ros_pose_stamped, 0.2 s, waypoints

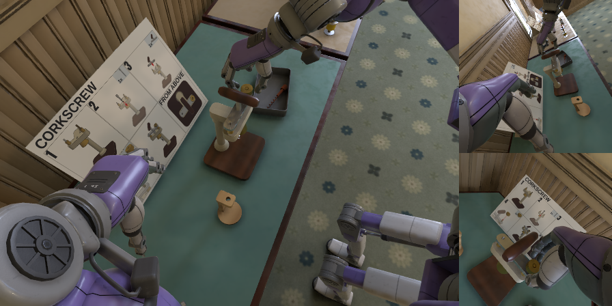R 552 -42 241, 1 0 -100, 93 37 1, 34, tips 15 23 124, 24 71 125, 7 71 125, -10 40 66. L 545 290 328, 0 0 -100, -46 89 0, 96, tips 15 12 123, 24 -105 124, 6 -106 125, -10 -40 66. Camera 375 329 702, 25 -40 -88, -87 -48 -3
right_pose: {position: {x: 0.5518, y: -0.0418, z: 0.2406}, orientation: {x: 0.561, y: 0.828, z: 0.002, w: 0.002}}
right_gripper: {position: 0.0338}
right_thumb: {thumb_x: 0.0147, thumb_y: 0.0225, thumb_z: 0.1242}
right_index: {index_x: 0.0240, index_y: 0.0712, index_z: 0.1251}
right_middle: {middle_x: 0.0065, middle_y: 0.0714, middle_z: 0.1251}
right_ring: {ring_x: -0.0100, ring_y: 0.0403, ring_z: 0.0658}
left_pose: {position: {x: 0.5448, y: 0.2903, z: 0.3284}, orientation: {x: 0.235, y: -0.972, z: 0.001, w: 0.001}}
left_gripper: {position: 0.0960}
left_thumb: {thumb_x: 0.0149, thumb_y: 0.0121, thumb_z: 0.1230}
left_index: {index_x: 0.0239, index_y: -0.1054, index_z: 0.1244}
left_middle: {middle_x: 0.0064, middle_y: -0.1060, middle_z: 0.1254}
left_ring: {ring_x: -0.0101, ring_y: -0.0404, ring_z: 0.0661}

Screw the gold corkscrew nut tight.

right_pose: {position: {x: 0.5519, y: -0.0420, z: 0.2405}, orientation: {x: 0.562, y: 0.827, z: 0.002, w: 0.001}}
right_gripper: {position: 0.0324}
right_thumb: {thumb_x: 0.0147, thumb_y: 0.0235, thumb_z: 0.1242}
right_index: {index_x: 0.0240, index_y: 0.0702, index_z: 0.1251}
right_middle: {middle_x: 0.0065, middle_y: 0.0707, middle_z: 0.1250}
right_ring: {ring_x: -0.0099, ring_y: 0.0404, ring_z: 0.0659}
left_pose: {position: {x: 0.5449, y: 0.2901, z: 0.3285}, orientation: {x: 0.235, y: -0.972, z: 0.001, w: 0.000}}
left_thumb: {thumb_x: 0.0147, thumb_y: 0.0126, thumb_z: 0.1234}
left_index: {index_x: 0.0238, index_y: -0.1057, index_z: 0.1247}
left_middle: {middle_x: 0.0063, middle_y: -0.1060, middle_z: 0.1254}
left_ring: {ring_x: -0.0101, ring_y: -0.0404, ring_z: 0.0662}
